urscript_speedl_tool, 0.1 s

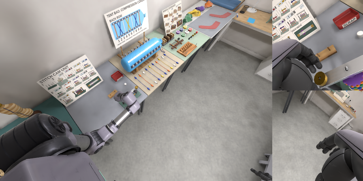R 509 587 -157, 0 100 0, 71 0 71, 96, tips 15 -12 123, 26 105 124, 5 106 125, -16 106 122, -40 102 103. L -117 786 338, 1 100 1, 79 -1 -61, 41, tips 15 -19 124, 23 -75 125, 5 -75 125, -11 -40 66, -27 -38 59. Base. Head 45 62. Camera 916, 0 88 47, 100 0 0

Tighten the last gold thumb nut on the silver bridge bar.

speedl(in_tool([0.000, 0.000, 0.000, 0.00, 0.00, 0.00]), a=5) # right
rq_move(0) # right
set_thumb([0.000, 0.000, 0.000]) # right
set_index([0.000, 0.000, 0.000]) # right
set_middle([0.000, 0.000, 0.000]) # right
set_ring([0.000, 0.000, 0.000]) # right
set_little([0.000, 0.000, 0.000]) # right
speedl(in_tool([0.004, 0.002, 0.000, 0.02, -0.01, -0.42]), a=5) # left
rq_move(159) # left
set_thumb([0.000, -0.024, 0.000]) # left
set_index([0.000, 0.025, 0.000]) # left
set_middle([0.000, 0.025, 0.000]) # left
set_ring([0.000, 0.000, 0.000]) # left
set_little([0.000, 0.000, 0.000]) # left
set_base([0.000, 0.000, 0.00])
set_head([0.00, 0.00])
